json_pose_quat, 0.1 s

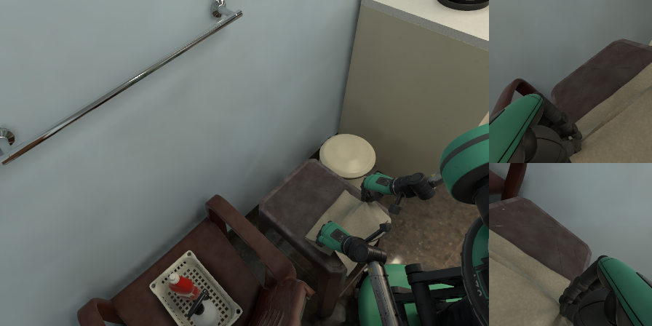R 214 -394 572, 12 -3 -99, 74 -66 11, 0, tips 16 40 124, 22 50 126, 3 45 124, -12 47 122, -27 49 109. L 352 -251 569, 8 -17 -98, -67 72 -18, 0, tips 15 -41 124, 22 -51 126, 3 -47 125, -12 -47 122, -27 -49 109. Camera 495 170 1611, 12 -57 -81, -99 -4 -12
{"right": {"position": [0.214, -0.394, 0.572], "rotation": [0.040, 0.909, 0.411, 0.049], "gripper": 0.000, "thumb": [0.016, 0.040, 0.124], "index": [0.022, 0.050, 0.126], "middle": [0.003, 0.045, 0.124], "ring": [-0.012, 0.047, 0.122], "little": [-0.027, 0.049, 0.109]}, "left": {"position": [0.352, -0.251, 0.569], "rotation": [0.009, -0.360, 0.928, -0.093], "gripper": 0.000, "thumb": [0.015, -0.041, 0.124], "index": [0.022, -0.051, 0.126], "middle": [0.003, -0.047, 0.125], "ring": [-0.012, -0.047, 0.122], "little": [-0.027, -0.049, 0.109]}}

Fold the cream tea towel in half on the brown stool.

{"right": {"position": [0.215, -0.395, 0.574], "rotation": [0.037, 0.909, 0.413, 0.052], "thumb": [0.021, 0.076, 0.104], "index": [0.018, 0.028, 0.114], "middle": [0.006, 0.036, 0.119], "little": [-0.028, 0.050, 0.109]}, "left": {"position": [0.352, -0.251, 0.571], "rotation": [0.010, -0.360, 0.928, -0.095], "thumb": [0.020, -0.079, 0.102], "index": [0.018, -0.028, 0.114], "middle": [0.006, -0.036, 0.119]}}
